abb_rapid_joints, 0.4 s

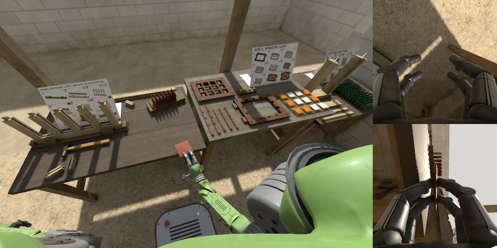R joints -20 -46 46 48 0 51 -23, 441 -106 775, 98 19 2, -2 -2 100, 0, tips 19 -5 146, 18 8 146, -18 7 146, -18 -7 146. L joints 72 18 16 63 146 107 -60, 243 692 755, 5 14 -99, 70 70 13, 50, tips 18 33 147, 18 -33 146, -18 -33 146, -18 33 147. Torso joints 699. Base. Head -14 53. Camera 103 -16 1538, 59 -15 -79, -24 -97 0
T_ROB_R: MoveAbsJ [-20.5,-45.5,46.2,47.8,0.4,50.7,-22.7], vmax, fine, tool0;
T_ROB_R: g_MoveTo 0.0;
T_ROB_R: Set_thumb [18.7,-5.4,146.2];
T_ROB_R: Set_index [18.4,8.5,146.4];
T_ROB_R: Set_middle [-18.4,7.4,146.2];
T_ROB_R: Set_ring [-18.4,-6.6,145.6];
T_ROB_L: MoveAbsJ [71.8,17.9,15.6,63.1,146.1,106.7,-60.5], vmax, fine, tool0;
T_ROB_L: g_MoveTo 50.0;
T_ROB_L: Set_thumb [18.4,33.0,146.6];
T_ROB_L: Set_index [18.4,-33.0,146.3];
T_ROB_L: Set_middle [-18.4,-32.9,146.4];
T_ROB_L: Set_ring [-18.4,33.1,146.5];
Set_torso [699.3];
Set_base [0.0,0.0,0.0];
Set_head [-14.1,52.6];

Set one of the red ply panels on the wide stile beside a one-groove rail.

T_ROB_R: MoveAbsJ [-21.9,-37.5,47.1,47.1,13.8,59.0,-24.8], vmax, fine, tool0;
T_ROB_R: Set_thumb [18.6,26.3,124.6];
T_ROB_R: Set_index [18.4,-35.1,112.7];
T_ROB_R: Set_middle [-18.4,-35.6,112.7];
T_ROB_R: Set_ring [-18.4,32.9,114.4];
T_ROB_L: Set_thumb [18.4,32.9,146.6];
T_ROB_L: Set_index [18.4,-33.1,146.2];
T_ROB_L: Set_middle [-18.4,-33.1,146.3];
T_ROB_L: Set_ring [-18.4,33.5,146.5];
Set_base [-0.1,-0.2,0.0];
